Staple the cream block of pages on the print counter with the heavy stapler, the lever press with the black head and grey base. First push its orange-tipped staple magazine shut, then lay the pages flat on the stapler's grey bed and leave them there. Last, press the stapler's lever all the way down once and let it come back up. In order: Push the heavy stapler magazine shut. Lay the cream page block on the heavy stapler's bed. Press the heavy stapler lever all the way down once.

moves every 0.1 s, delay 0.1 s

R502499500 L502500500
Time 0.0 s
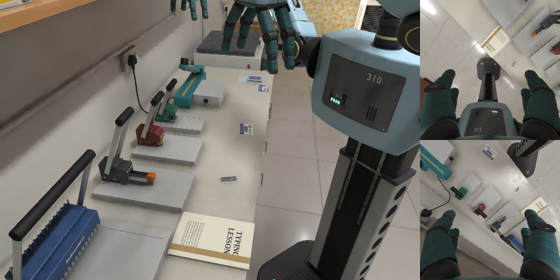C533 R484542495500600500554500416112t519434631i519566631m481566631r481434631e548518524 L520538388500600500446500584112t519566631i519434631m481434631r481566631e586520372

hold
R503501503499500501500
R505504508499501502500
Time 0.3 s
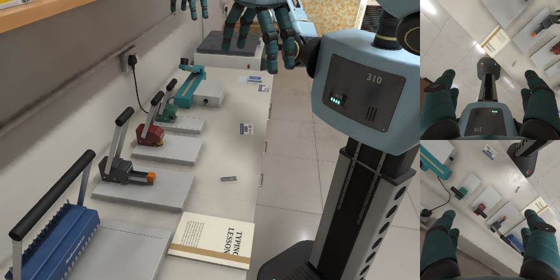C533 R484542496500600500554500416112t519434631i519566631m481566631r481434631e548518525 L520538388500600500446500584112t519566631i519434631m481434631r481566631e586520372

R507508515497502503500
R510513521496502503500e514514521
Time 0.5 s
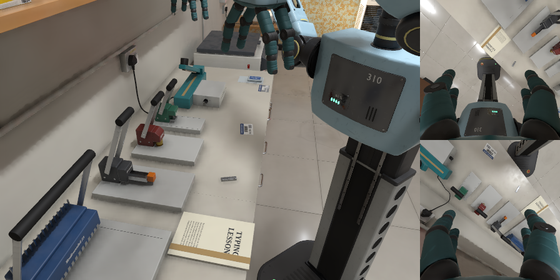C533 R485543498499600499553500415112t519434631i519566631m481566631r481434631e550520527 L520538388500600500446500584112t519566631i519434631m481434631r481566631e586520372

R512519524494502503500e518519526
R513525523493501504500
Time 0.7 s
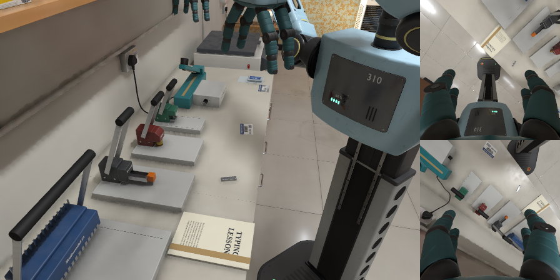C533 R486546502497600496552498414112t519434631i519566631m481566631r481434631e553522531 L520538388500600500446500584112t519566631i519434631m481434631r481566631e586520372

R513531518492499505500
R513537510491497505500e516540532
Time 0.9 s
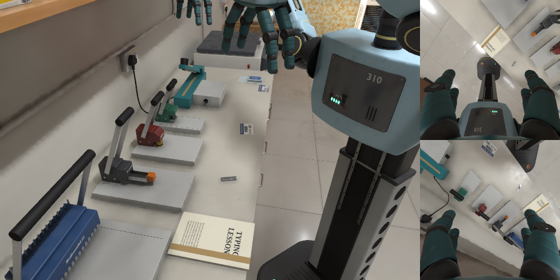C533 R488551505494599491552495415112t519434631i519566631m481566631r481434631e556527537 L520538388500600500446500584112t519566631i519434631m481434631r481566631e586520372

R512541500490494505500e512547531
R511542488489491506500e507551528
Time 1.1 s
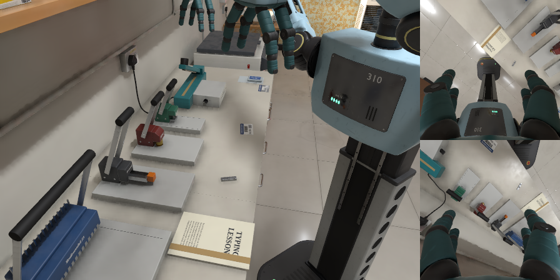C533 R490558506491598485554492416112t519434631i519566631m481566631r481434631e559535542 L520538388500600500446500584112t519566631i519434631m481434631r481566631e586520372

R511540475489488507500e501553523
R511536463489485509500e496552518
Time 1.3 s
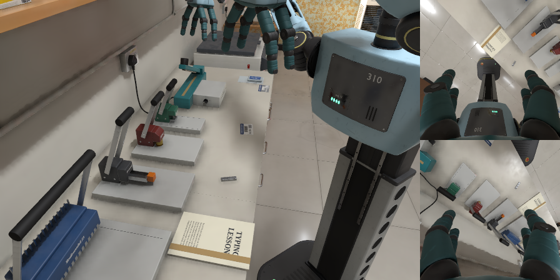C533 R491565503488597478559489420112t519434631i519566631m481566631r481434631e560543547 L520538388500600500446500584112t519566631i519434631m481434631r481566631e586520372

R512530453490482510500e488550512
R513523447491481511500e485546508
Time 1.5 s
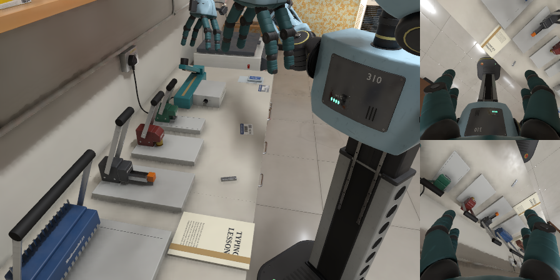C533 R493571496485594471567488427112t519434631i519566631m481566631r481434631e559552549 L520538388500600500446500584112t519566631i519434631m481434631r481566631e586520372

R515517445492481512500e481541503
R517511447494481512500e480533500
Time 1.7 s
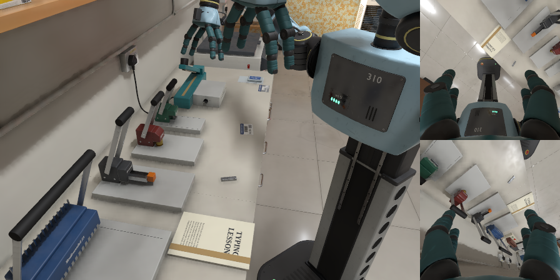C533 R495574487483592465575489435112t519434631i519566631m481566631r481434631e556559550 L520538388500600500446500584112t519566631i519434631m481434631r481566631e586520372

R518506452495482512500e481527498
R517503459496485511500e483520497 L503499499
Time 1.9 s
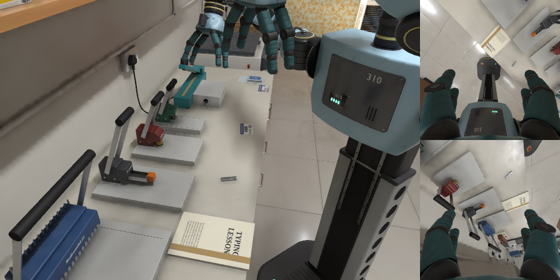C533 R497576478480590460582493444112t519434631i519566631m481566631r481434631e553564550 L520538388500600500446500584112t519566631i519434631m481434631r481566631e586520372

R516501467497488509500e487515498
R512499476497491506500e490509498
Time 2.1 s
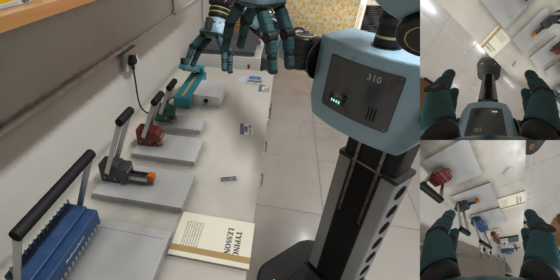C533 R500576472478588457587498450112t519434631i519566631m481566631r481434631e550567549 L520538388500600500446500584112t519566631i519434631m481434631r481566631e586520372

R509499486498494503500e494505498
L502500500
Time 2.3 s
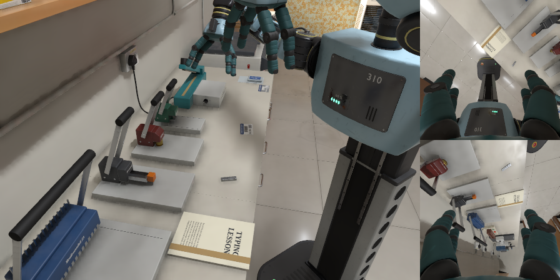C533 R501576469478587455589499454112t519434631i519566631m481566631r481434631e549568549 L520538388500600500446500584112t519566631i519434631m481434631r481566631e586520372

hold
hold
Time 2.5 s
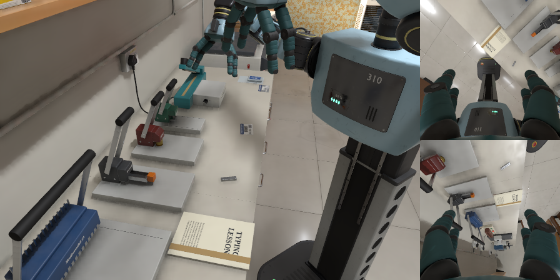C533 R502576469478586454589499455112t519434631i519566631m481566631r481434631e549568549 L520538388500600500446500584112t519566631i519434631m481434631r481566631e586520372

hold
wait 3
R503499499
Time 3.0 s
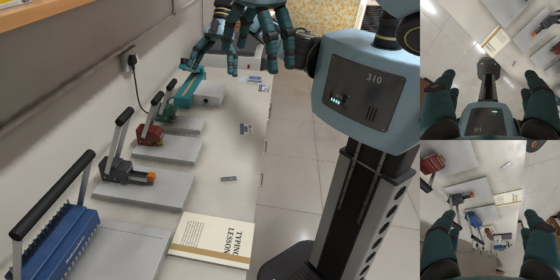C533 R502576469478586454589499455112t519434631i519566631m481566631r481434631e549568549 L520538388500600500446500584112t519566631i519434631m481434631r481566631e586520372

hold
hold
hold
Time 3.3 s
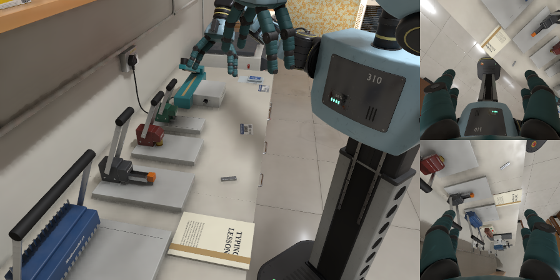C533 R502576469478586454589499455112t519434631i519566631m481566631r481434631e549568549 L520538388500600500446500584112t519566631i519434631m481434631r481566631e586520372

hold
R499504496502500502500t500509500i500491500m500491500r500509500
R496511491505500504500t500512500i500488500m500488500r500512500
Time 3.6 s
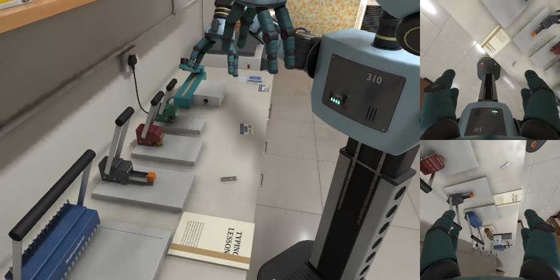C533 R502576469478586454589499455112t519434631i519566631m481566631r481434631e549568549 L520538388500600500446500584112t519566631i519434631m481434631r481566631e586520372

R489526480510500508500t500511500i500489500m500489500r500511500
R482540470515499511500t500511499i500490499m500490499r500510499
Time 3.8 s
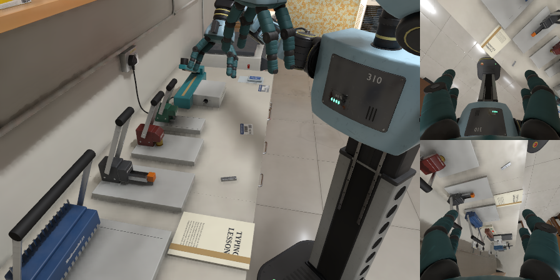C533 R501578467476587457589502455098t519443631i519557632m481557632r481443632e546567548 L520538388500600500446500584112t519566631i519434631m481434631r481566631e586520372

R478549463518499513500t500511500i500489500m500489500r500511500
R476552461519499515500t500511500i500489500m500489500r500511500
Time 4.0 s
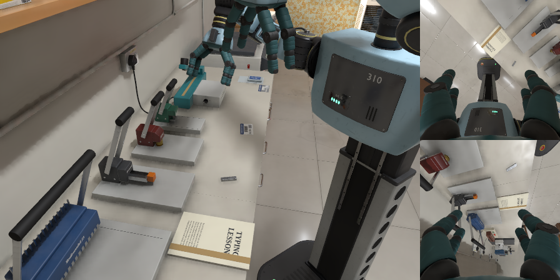C533 R497585462471589465589512456087t519449631i519552631m481552631r481448631e539566545 L520538388500600500446500584112t519566631i519434631m481434631r481566631e586520372

R476552462519499516500t500512500i500488500m500488500r500512500
R475551462519499516500t500512500i500489500m500489500r500511500
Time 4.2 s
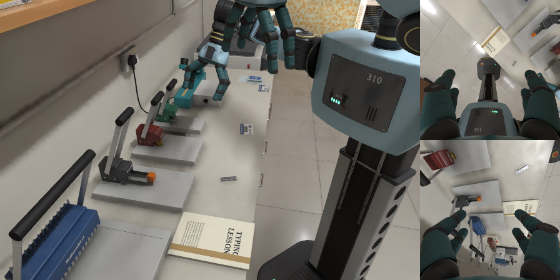C533 R493594456464590475588523458074t519456631i519546631m481546631r481454631e530566539 L520538388500600500446500584112t519566631i519434631m481434631r481566631e586520372

R475551462519499516500t500512500i500489500m500489500r500511500
R475551461519499516500t500512500i500488500m500488500r500512500e449519442
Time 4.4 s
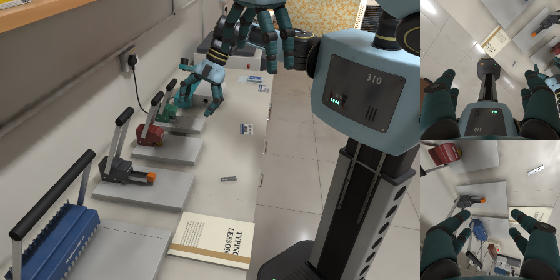C533 R488602450457589484586535462060t519463631i519539631m481539631r481460631e521568531 L520538388500600500446500584112t519566631i519434631m481434631r481566631e586520372

R476553460519499516500t500512500i500488500m500488500r500512500e455521436
R477554459519499516500t500512500i500488500m500488500r500512500
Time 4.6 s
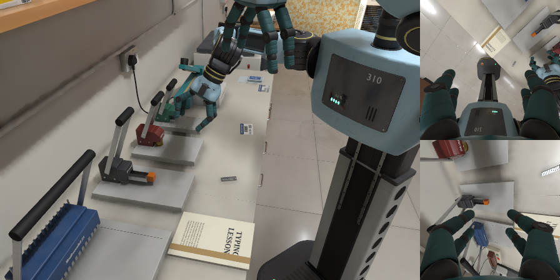C533 R483611444450586493583546467047t519470631i519533631m481533631r481467631e513571521 L520538388500600500446500584112t519566631i519434631m481434631r481566631e586520372

R476554459519499516500t500512500i500487500m500487500r500513500
R476552460519499516500t500513500i500487500m500487500r500513500
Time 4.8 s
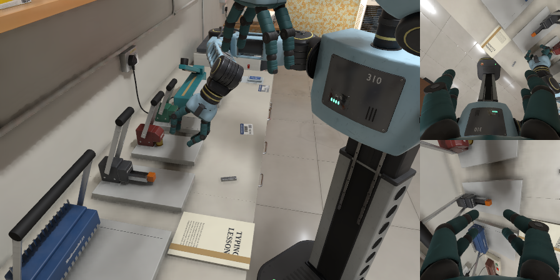C533 R479620438443582502579556473033t519478631i519527632m481526632r481473632e507575510 L520538388500600500446500584112t519566631i519434631m481434631r481566631e586521373

R481542468515499513500t500506500i500487500m500487500r500513500
R488529477510499510500t500506500i500494500m500494500r500506500
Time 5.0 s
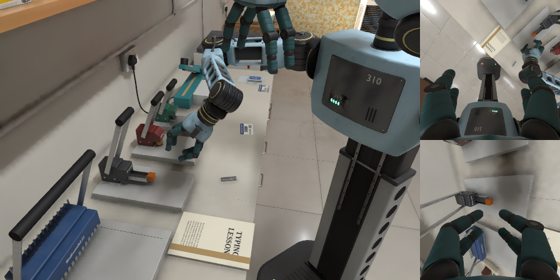C533 R474629432436576511574564480018t519485631i519519632m481519632r481481632e504580499 L520538388500600500446500584112t519566631i519434631m481434631r481566631e586521373

R495516488505500506500i500494500m500494500r500506500
Rt500504499i500495498m500495498r500505498
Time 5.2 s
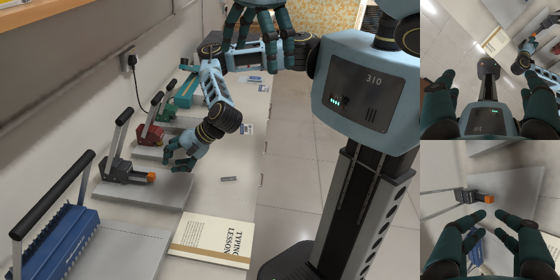C533 R472633428433572515570569484011t519487631i519514632m481514632r481486632e504582495 L520538387500600500446500584112t519566631i519434631m481434631r481566631e586520373

Rt500509496i500486494m500486494r500514494
Rt500501500i500498500m500498500r500502500
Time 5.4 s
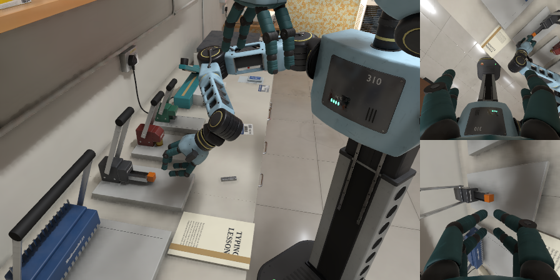C533 R472634427431571516569570484006t519490631i519512631m481512631r481488631e504582494 L520538388500600500446500584112t519566631i519434631m481434631r481566631e586520373

hold
hold
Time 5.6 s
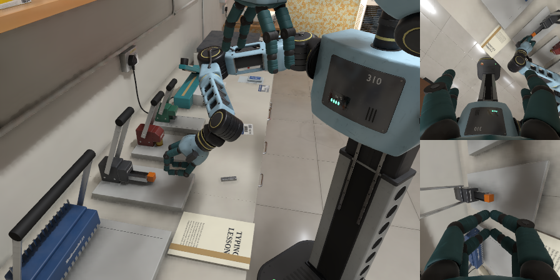C533 R472634427431571516569570484000t519492630i519508629m481508629r481492629e504582494 L520538388500600500446500584112t519566631i519434631m481434631r481566631e586521373

R500503500
R498509502500500499500t500499500
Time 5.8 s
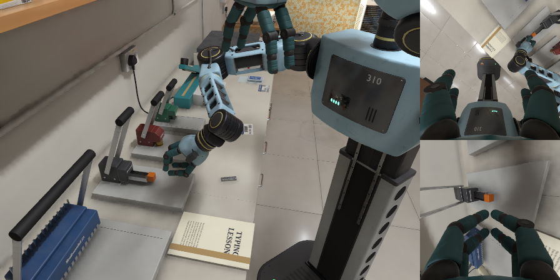C533 R472634427431571515569570484003t519490631i519510631m481510631r481490631e504582494 L520538388500600500446500584112t519566631i519434631m481434631r481566631e586521373

R493522504500500498500
R488534506500500497500
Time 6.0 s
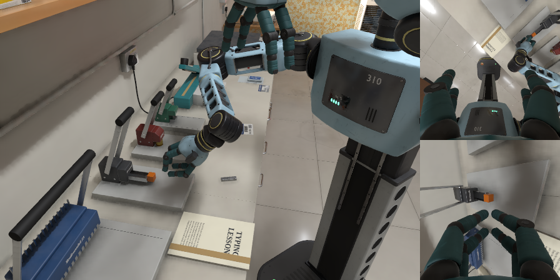C533 R471636428432571515570570484004t519490631i519510631m481510631r481490631e504583494 L520538388500600500446500584112t519566631i519434631m481434631r481566631e586521373

R484542507499499497500
R481543508499499497500
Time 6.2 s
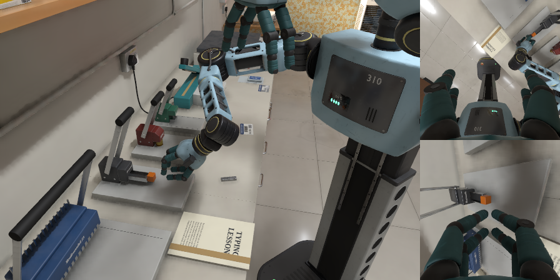C533 R469642429433573516571569484005t519490631i519510631m481510631r481490631e504585494 L520538388500600500446500584112t519566631i519434631m481434631r481566631e586521373

R475532509
R470518509
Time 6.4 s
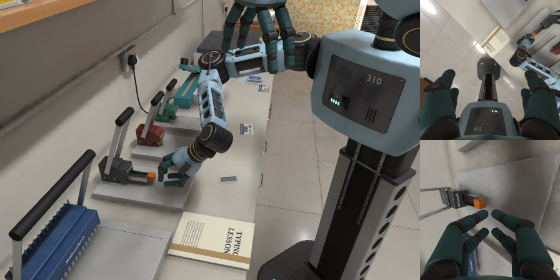C533 R465650430434574515572567484005t519490631i519510631m481510631r481490631e505587495 L520538388500600500446500584112t519566631i519434631m481434631r481566631e586521373

R466507509
R465501509e499495500
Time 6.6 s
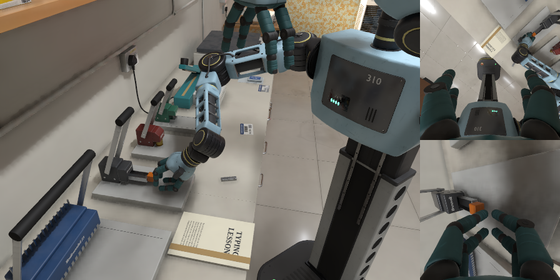C533 R460653431435574515573567484005t519490631i519510631m481510631r481490631e505587495 L520538388500600500446500584112t519566631i519434631m481434631r481566631e586520373

R467499508
R472499507
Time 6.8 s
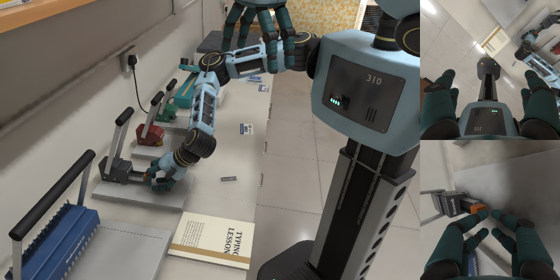C533 R454653433435574515573567484004t519490631i519510631m481510631r481490631e505586495 L520538388500600500446500584112t519566631i519434631m481434631r481566631e586520373

R479500505500500500500
R485499504
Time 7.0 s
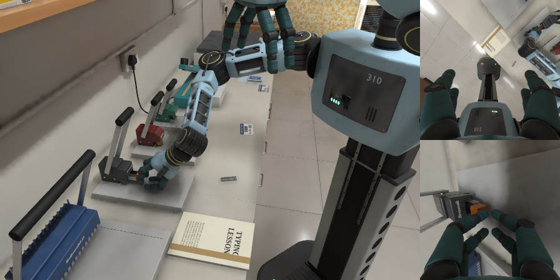C533 R449653434435574515573567484004t519490631i519510631m481510631r481490631e505586495 L520538388500600500446500584112t519566631i519434631m481434631r481566631e586520373

R490498502
R493498502
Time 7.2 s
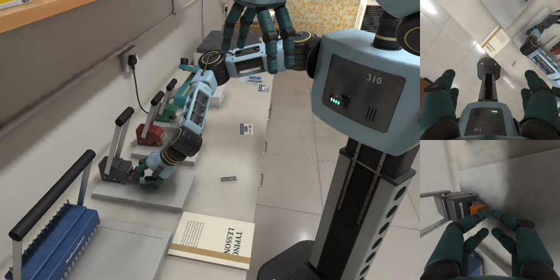C533 R447653435435575515573567484004t519490631i519510631m481510631r481490631e505586495 L520538388500600500446500584112t519566631i519434631m481434631r481566631e586520373

R495498501
R497498501t500499501
